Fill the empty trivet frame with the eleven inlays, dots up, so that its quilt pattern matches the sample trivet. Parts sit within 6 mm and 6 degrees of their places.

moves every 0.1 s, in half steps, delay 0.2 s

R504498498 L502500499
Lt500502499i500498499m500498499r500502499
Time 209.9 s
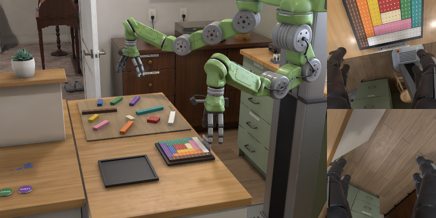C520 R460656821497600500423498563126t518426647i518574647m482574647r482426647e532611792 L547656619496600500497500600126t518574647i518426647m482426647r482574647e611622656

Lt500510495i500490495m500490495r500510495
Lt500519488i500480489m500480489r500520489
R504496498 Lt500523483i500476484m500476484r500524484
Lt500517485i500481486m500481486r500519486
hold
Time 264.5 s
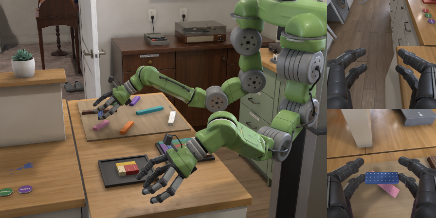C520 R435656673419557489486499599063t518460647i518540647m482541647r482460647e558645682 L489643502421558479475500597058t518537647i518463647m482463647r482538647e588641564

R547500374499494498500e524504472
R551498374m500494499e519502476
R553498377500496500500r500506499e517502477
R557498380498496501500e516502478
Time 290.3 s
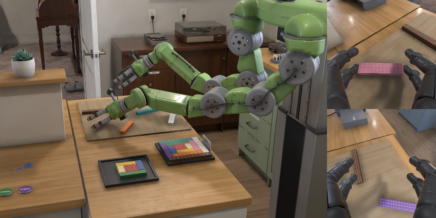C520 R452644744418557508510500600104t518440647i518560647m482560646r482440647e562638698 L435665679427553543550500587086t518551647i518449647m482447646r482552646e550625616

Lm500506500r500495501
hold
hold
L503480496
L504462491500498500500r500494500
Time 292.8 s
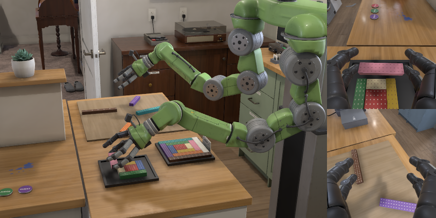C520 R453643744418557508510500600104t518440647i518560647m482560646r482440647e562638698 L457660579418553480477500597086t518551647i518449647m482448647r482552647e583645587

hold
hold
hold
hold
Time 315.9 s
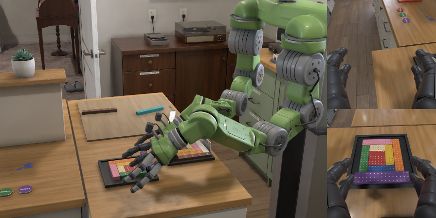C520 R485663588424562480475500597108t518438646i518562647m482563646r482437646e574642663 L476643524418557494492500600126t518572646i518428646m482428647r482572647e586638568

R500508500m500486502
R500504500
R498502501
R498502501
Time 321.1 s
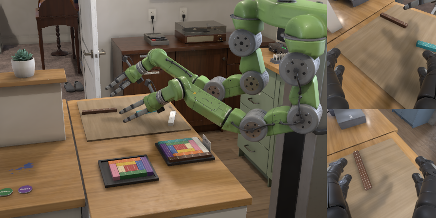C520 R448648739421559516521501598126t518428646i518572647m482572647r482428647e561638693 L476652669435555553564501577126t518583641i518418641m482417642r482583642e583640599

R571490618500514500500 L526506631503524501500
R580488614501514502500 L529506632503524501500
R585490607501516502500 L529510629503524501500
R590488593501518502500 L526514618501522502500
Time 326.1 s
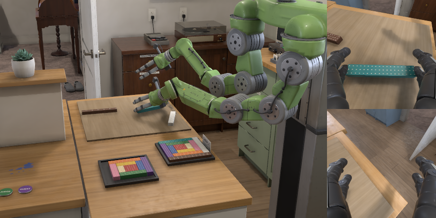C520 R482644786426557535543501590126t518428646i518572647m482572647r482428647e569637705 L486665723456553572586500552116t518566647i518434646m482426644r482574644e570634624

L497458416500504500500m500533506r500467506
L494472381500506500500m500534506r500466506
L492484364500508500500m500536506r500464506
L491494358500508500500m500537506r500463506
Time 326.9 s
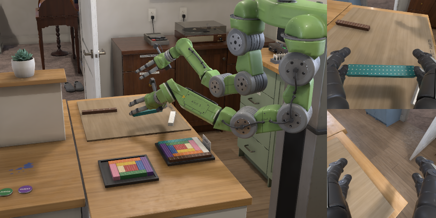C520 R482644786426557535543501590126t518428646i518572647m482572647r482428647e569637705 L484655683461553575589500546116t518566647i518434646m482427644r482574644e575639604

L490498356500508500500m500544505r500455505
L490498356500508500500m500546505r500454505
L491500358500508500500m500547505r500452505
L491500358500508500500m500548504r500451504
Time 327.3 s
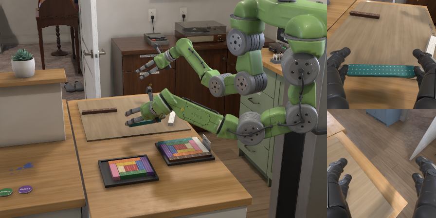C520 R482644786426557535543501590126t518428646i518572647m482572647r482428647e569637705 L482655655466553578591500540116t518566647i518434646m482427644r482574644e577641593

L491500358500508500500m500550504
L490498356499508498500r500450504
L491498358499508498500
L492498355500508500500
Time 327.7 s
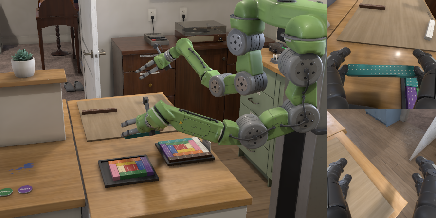C520 R482644786426557535543501590126t518428646i518572647m482572647r482428647e569637705 L480655626470553579594500535116t518566647i518434646m482427644r482573644e575639583

L493500357500508500500
L490500356500508500500
L490504361497508499500
L493512370497506499500
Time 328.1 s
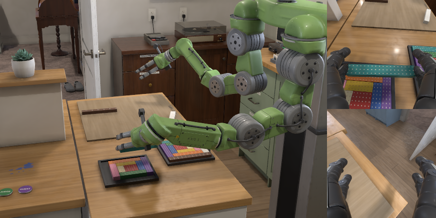C520 R482644786426557535543501590126t518428646i518572647m482572647r482428647e569637705 L478655598474552581595500530116t518566647i518434646m482427644r482573644e568634572

L494522390500506500500
L497528425500504500500
L499530460
L503520485
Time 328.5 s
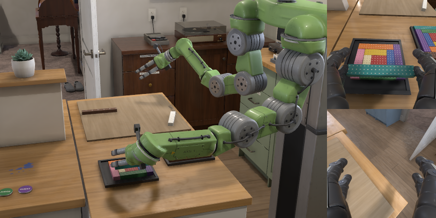C520 R482644786426557535543501590126t518428646i518572647m482572647r482428647e569637705 L476659573479552583597500525116t518566647i518434646m482427644r482573644e559626559

hold
hold
hold
hold
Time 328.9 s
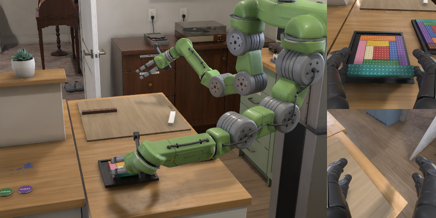C520 R482644786426557535543501590126t518428646i518572647m482572647r482428647e569637705 L476662570479553582597500525116t518566647i518434646m482427644r482573644e557625556

L502500499
L502504499
L501510497
L501514497
L501512497
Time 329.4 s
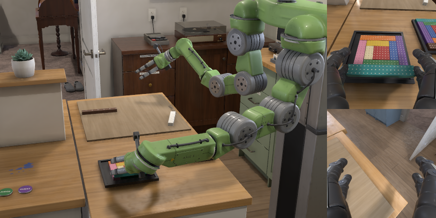C520 R482644786426557535543501590126t518428646i518572647m482572647r482428647e569637705 L476663570479553582597500525116t518566647i518434646m482427644r482573644e557625556

L502510499
L503506501
L502504504
L502502504
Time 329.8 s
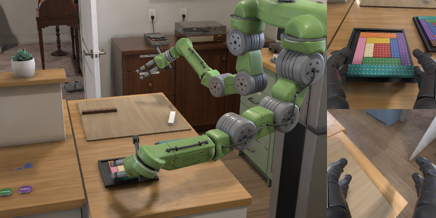C520 R482644786426557535543501590126t518428646i518572647m482572647r482428647e569637705 L476665570479553582597500525116t518566647i518434646m482427644r482573644e557626555

L502502504
L503504501
L503506501
L502506499
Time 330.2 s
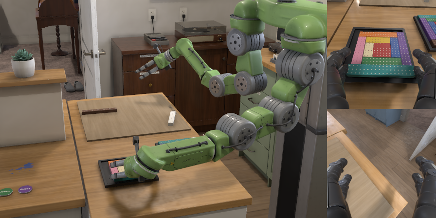C520 R482644786426557535543501590126t518428646i518572647m482572647r482428647e569637705 L476666570479553582597500525116t518566647i518434646m482427644r482573644e557627556

hold
L504500500
hold
hold
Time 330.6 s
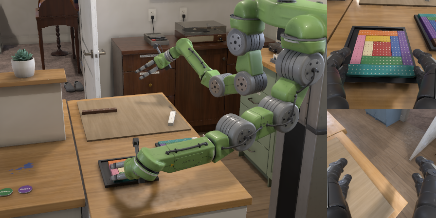C520 R482644786426557535543501590126t518428646i518572647m482572647r482428647e569637705 L476668570479553582597500525116t518566647i518434646m482427644r482573644e557627556

Lt500507500i500493501m500543509r500457509
Lt500513497i500487498m500536509r500465509
Lt500515495i500485495m500529508r500471508
Lt500510495i500490495m500526506r500474506
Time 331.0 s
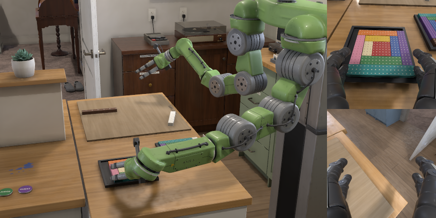C520 R482644786426557535543501590126t518428646i518572647m482572647r482428647e569637705 L476668570479553582597500525120t518568647i518432647m482426645r482574645e557627556

Lm500524505r500476505
L504502498502500499500m500522505r500478505
Lm500520504r500480504
Lm500519504r500482504
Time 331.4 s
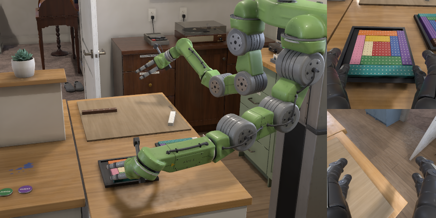C520 R482644786426557535543501590126t518428646i518572647m482572647r482428647e569637705 L476668570479553582597500525126t518583642i518418642m482426646r482573646e557627556

Lm500517504r500485504
Lm500516504r500487503
Lm500514504r500489503
Lm500513504r500490503
Lm500511504r500492503
Lm500509503r500494502
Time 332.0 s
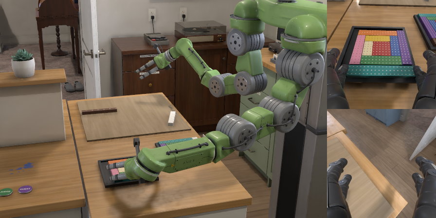C520 R482644786426557535543501590126t518428646i518572647m482572647r482428647e569637705 L476668570479553582597500525126t518583641i518417641m482425645r482574645e557627556

Lm500507503r500495502
Lm500506502r500497501
Lm500504502r500498501
Lm500503501r500500499
Lm500501500r500501499
Lm500500499r500502499
Lm500498499r500503499
Lm500497499r500503499
Lm500495498r500504498
Lm500495498r500504498
L503492501m500496498
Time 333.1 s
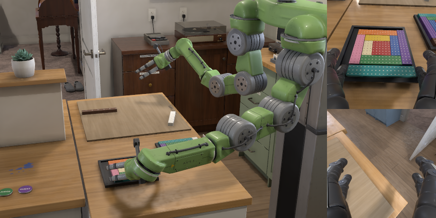C520 R482644786426557535543501590126t518428646i518572647m482572647r482428647e569637705 L476668570479553582597500525126t518583641i518417641m482423644r482579643e557627556

L503484501m500497499
L502470499
L502458499
L502446499
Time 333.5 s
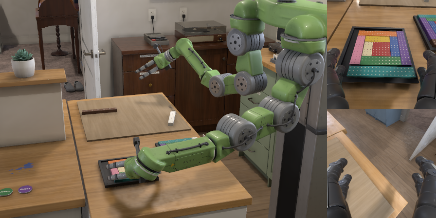C520 R482644786426557535543501590126t518428646i518572647m482572647r482428647e569637705 L476667570479553582597500525126t518583641i518417641m482418642r482582641e557627556

L503444501
L504448500
L503456501
L502470499
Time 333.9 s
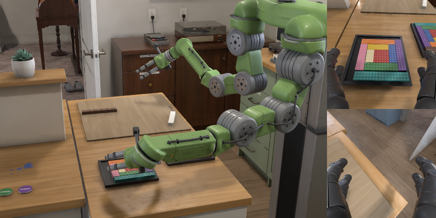C520 R482644786426557535543501590126t518428646i518572647m482572647r482428647e569637705 L476657570479553582597500525126t518583641i518417641m482417641r482583641e557623556

hold
hold
Le500520500
hold
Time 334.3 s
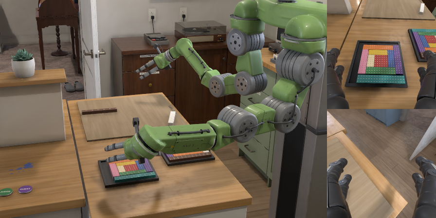C520 R482644786426557535543501590126t518428646i518572647m482572647r482428647e569637705 L476651570479553582597500525126t518583641i518417641m482417641r482583641e557620556

hold
hold
B497498500
B490491500
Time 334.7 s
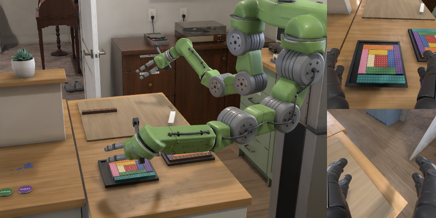C520 R482644786426557535543501590126t518428646i518572647m482572647r482428647e569637705 L476651570479553582597500525126t518583641i518417641m482417641r482583641e557621556

B478481500
B467472500
B458465500
Le497506499 B454461500
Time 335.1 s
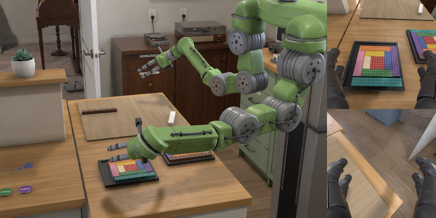C520 R486644790426557535543500590126t518428646i518572647m482572647r482428647e572637710 L479652575479552583597499525126t518583641i518417641m482417641r482583641e560621560

R503500505500500500500 B452459500
B454460500
B459465500
B467472500
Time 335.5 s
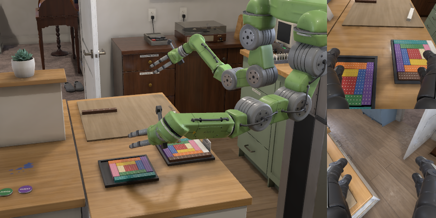C520 R502644813426557535543501590126t518428646i518572647m482572647r482428647e586637729 L495650597479553582597500525126t518583641i518417641m482417641r482583641e574622579

B478481500
B490491500
hold
hold
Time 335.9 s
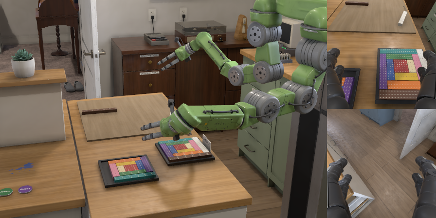C520 R510644826426557535543501590126t518428646i518572647m482572647r482428647e596637744 L504650611479553582597500525126t518583641i518417641m482417641r482583641e584622594

hold
R504500503
hold
hold
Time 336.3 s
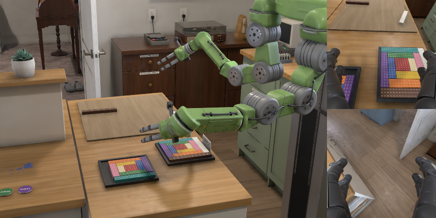C520 R509644824426557535543500590126t518428646i518572647m482572647r482428647e597637744 L503652609479552583597499525126t518583641i518417641m482417641r482583641e584622595

hold
hold
R500498496
hold
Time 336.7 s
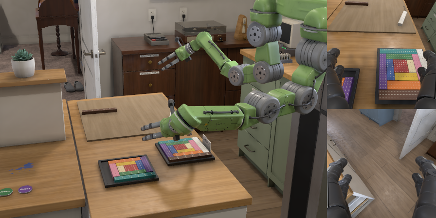C520 R510644826426557535543500590126t518428646i518572647m482572647r482428647e597637745 L504651610479553582597500525126t518583641i518417641m482417641r482583641e585622595

L500498509500496500500
L496500527500488500500
L489502556498476501500
L482506586497462499500
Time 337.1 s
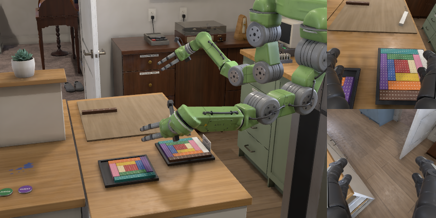C520 R510644825426557535543500590126t518428646i518572647m482572647r482428647e597637745 L503651611477552582596499527126t518583641i518417641m482417641r482583641e585622595

L479506615497452499500t500499500i500501500m500501500
L484506633499448498500
L491506642498446501500
L499506645498448501500
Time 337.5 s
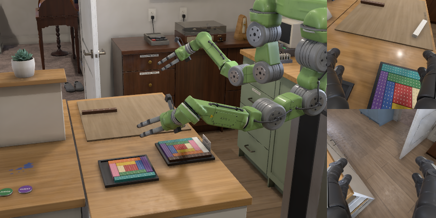C520 R510644825426557535543500590126t518428646i518572647m482572647r482428647e597637745 L498652629457555572585499552126t518583641i518417641m482417641r482583641e595633607

L509506647500448500500
L519504644500450500500
L529506645499450498500e551516550
L540506644497450499500e535510549
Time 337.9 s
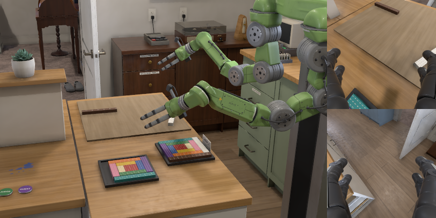C520 R510644826426557535543500590126t518428646i518572647m482572647r482428647e597637745 L497654658435556551561499579126t518582641i518418641m482418641r482583641e610641623

L548510638500450500500e522504550
L552514620500452500500e509498552
L547520593500458500500e499498550
Re498500501 L532526557500470500500e497504538
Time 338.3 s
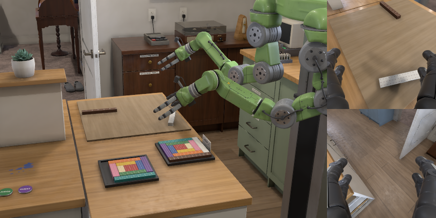C520 R510644825426557535543500590126t518428646i518572647m482572647r482428647e597638745 L505656686422557525530500595126t518582641i518418641m482418641r482583641e618643634

L518524529501484502500
L508514507500494500500
hold
hold
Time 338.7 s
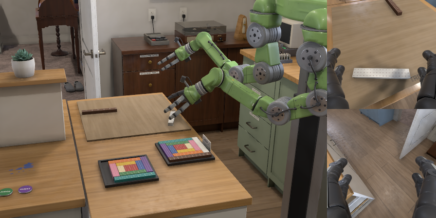C520 R510644826426557535543500590126t518428646i518572647m482572647r482428647e597638745 L510661697418557510512500599126t518582641i518418641m482418641r482583641e618644641

hold
Re502488499 L503510501e502490499
L501520502
L502526499
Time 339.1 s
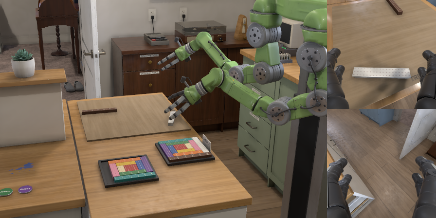C520 R510644825426557535543500590126t518428646i518572647m482572647r482428647e597638745 L510661697419557510512500599126t518582641i518418641m482418641r482583641e618644642

L503530496
L504524498
L502518499
L502508499
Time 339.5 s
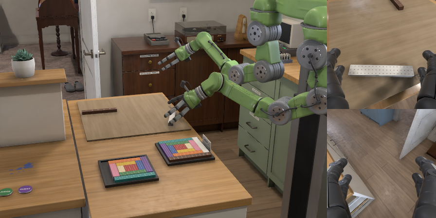C520 R510644825426557535543500590126t518428646i518572647m482572647r482428647e597636744 L510667697419558510512500599126t518582641i518418641m482418641r482583641e619643641

hold
hold
Lt500498501i500501501m500501501r500499501
Lt500493504i500507504m500507504r500493504
Lt500489505i500511505m500511505r500489505
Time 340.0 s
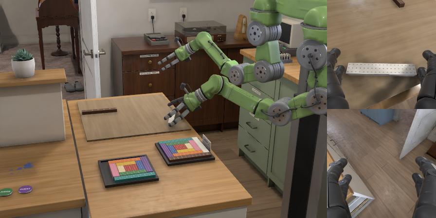C520 R510644826426557535543500590126t518428646i518572647m482572647r482428647e597636744 L510669697419558510512500599126t518582641i518418641m482418641r482583641e619644641

Li500511504m500511504r500489504
Lt500493502i500509502m500499500r500503499
Li500507501m500496499
Lt500497500
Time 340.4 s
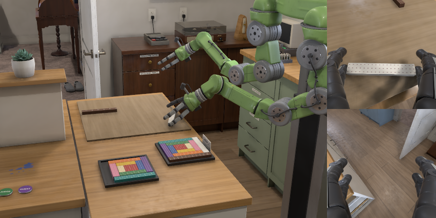C520 R510644825426557535543500590126t518428646i518572647m482572647r482428647e597636744 L510669697419558510512500599126t518572646i518428646m482424645r482576644e619644641

Lt500502500i500504501m500503501r500497501
Lt500496502i500514502m500517506r500484506
Lt500501500i500500499m500503502r500498501
Lt500498500i500502500m500503501r500498501
Lt500492502i500510502m500515505r500486505
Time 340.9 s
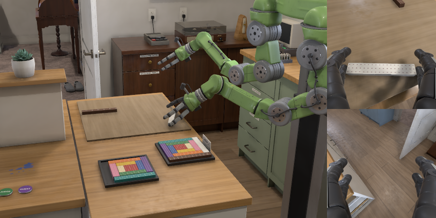C520 R510644825426557535543500590126t518428646i518572647m482572647r482428647e597636744 L510669697419558510512500599116t518569647i518437648m482424645r482577644e619644641

Lt500483504i500525503m500528507r500474507
Lt500482503i500527502m500530507r500470507
hold
Lt500495500i500508499m500528506r500473506
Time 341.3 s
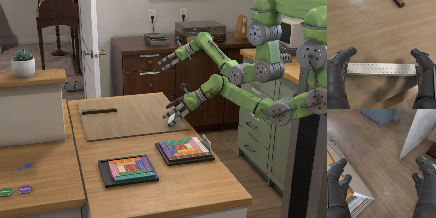C520 R510644825426557535543500590126t518428646i518572647m482572647r482428647e597636744 L510668697419558510512500599094t518560650i518449649m482425646r482576645e619644641

Lt500517496i500469497m500510501r500490502
Lm500511501r500488502
Lm500511501r500487502
Li500490497m500512501r500486502
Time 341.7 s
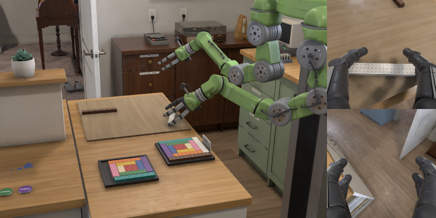C520 R510644825426557535543500590126t518428646i518572647m482572647r482428647e597636744 L510668697419557510512500599075t518552650i518460650m482427646r482574645e619644641

Lm500514502r500485503
L502494499m500516504r500483504
L502490499m500518505r500482505
L502482499m500520506r500480505
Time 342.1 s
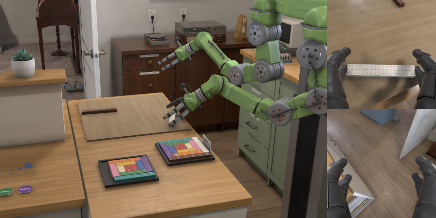C520 R510644825426557535543500590126t518428646i518572647m482572647r482428647e597636744 L510669697419558510512500599116t518566647i518434647m482426643r482573643e619644641

L504480498m500522506r500479506
Lm500524507r500477506
L502494499m500525507r500475506
Lm500527507r500473506
